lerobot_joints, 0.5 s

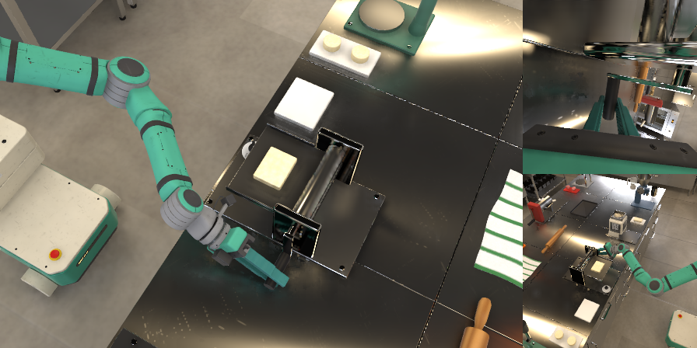R joints -44 62 83 88 -17 -53 -145, 916 11 41, 86 -1 -50, 50 0 86, 26. Camera 1049 -310 1188, -23 42 -88, 88 48 0
{"j1.pos": -44.0, "j2.pos": 62.3, "j3.pos": 83.2, "j4.pos": 88.2, "j5.pos": -16.7, "j6.pos": -52.6, "j7.pos": -144.9, "grip.pos": 20}

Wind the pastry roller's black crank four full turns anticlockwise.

{"j1.pos": -37.9, "j2.pos": 65.7, "j3.pos": 81.2, "j4.pos": 76.7, "j5.pos": -20.6, "j6.pos": -47.2, "j7.pos": -143.1, "grip.pos": 14}
